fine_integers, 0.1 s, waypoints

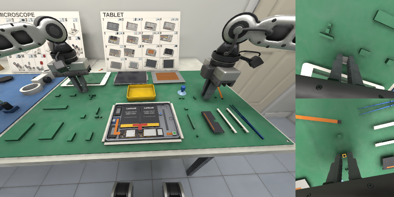R 420 -224 20, 0 0 -100, -100 -4 0, 13. L 465 275 12, 0 0 -100, -18 98 0, 12. Base. Head 0 41. Camera 124 0 259, 75 0 -66, 0 -100 0
41998,-22429,2005,-22655,21747,-37,1300,46527,27527,1215,-2899,31255,-33,1186,0,0,0,1,7218

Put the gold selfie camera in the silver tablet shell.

42026,-22454,1937,-22654,21746,-37,800,46626,27616,1309,-2905,31343,-19,982,-25,0,0,-61,7103
